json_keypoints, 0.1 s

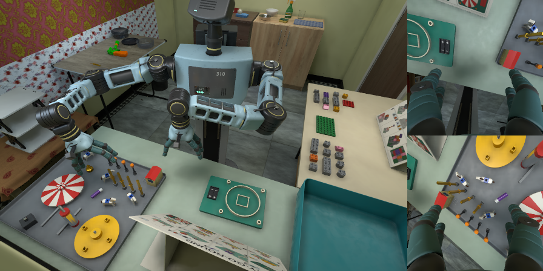R 475 -391 956, 2 31 -95, 33 -90 -28, 112, tips 19 -66 131, 19 66 131, -19 66 131, -19 -66 131. L 404 -80 982, 0 0 -100, 0 -100 0, 112, tips 19 66 131, 19 -66 131, -19 -66 131, -19 66 131. Base. Camera 932 52 1575, -72 -8 -69, -11 99 1
{"right": {"points": [471.9, -427.6, 1070.4, 453.0, -331.4, 974.9, 496.7, -449.9, 937.6], "thumb": [18.6, -65.9, 131.1], "index": [18.6, 65.8, 131.2], "middle": [-18.6, 65.7, 131.2], "ring": [-18.6, -65.7, 131.2]}, "left": {"points": [404.3, -80.2, 1101.8, 404.1, -145.7, 981.7, 404.1, -14.0, 982.0], "thumb": [18.6, 66.1, 131.0], "index": [18.6, -66.1, 131.0], "middle": [-18.6, -66.1, 131.0], "ring": [-18.6, 66.1, 131.0]}, "base": [0.0, 0.0, 0.000]}

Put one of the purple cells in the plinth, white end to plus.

{"right": {"points": [486.9, -434.6, 1077.2, 496.3, -341.0, 977.7, 489.1, -468.2, 944.6], "thumb": [18.6, -65.8, 131.2], "index": [18.6, 65.7, 131.2]}, "left": {"points": [404.4, -80.3, 1102.0, 404.0, -145.8, 981.8, 404.0, -14.1, 982.2]}, "base": [0.1, -0.1, 0.000]}
